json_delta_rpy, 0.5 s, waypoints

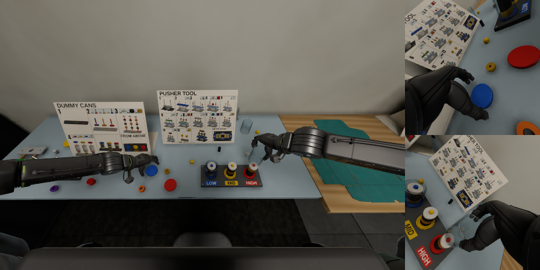R 426 -231 192, 1 0 -100, 94 34 1, 52, tips 12 7 105, 20 71 105, 5 71 105, -8 35 47, -18 35 43. L 429 258 36, 0 0 -100, -77 64 0, 71, tips 13 3 105, 20 -82 105, 5 -81 105, -9 -34 56, -18 -33 50. Base. Head 0 50. Camera 129 0 651, 64 0 -77, 0 -100 0

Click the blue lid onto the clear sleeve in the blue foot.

{"right": {"position": {"x": -9.6, "y": 1.4, "z": -4.8}, "rotation": {"roll": 0.1, "pitch": 0.6, "yaw": 0.2}, "grip": 0.46, "thumb": {"thumb_x": 1.2, "thumb_y": 15.6, "thumb_z": -1.2}, "index": {"index_x": -0.8, "index_y": -8.1, "index_z": -0.3}, "middle": {"middle_x": 0.1, "middle_y": -6.9, "middle_z": -1.0}, "ring": {"ring_x": -0.1, "ring_y": -0.4, "ring_z": 0.6}, "little": {"little_x": 0.3, "little_y": 0.0, "little_z": 0.0}}, "left": {"position": {"x": 0.8, "y": 0.1, "z": 0.0}, "thumb": {"thumb_x": 0.1, "thumb_y": 0.9, "thumb_z": 0.0}, "index": {"index_x": -0.1, "index_y": 0.4, "index_z": -0.1}, "middle": {"middle_x": 0.0, "middle_y": -0.2, "middle_z": 0.0}, "little": {"little_x": 0.2, "little_y": 0.0, "little_z": 0.1}}, "base": {"forward": -0.1, "left": -0.3, "turn_left": 0.0}}
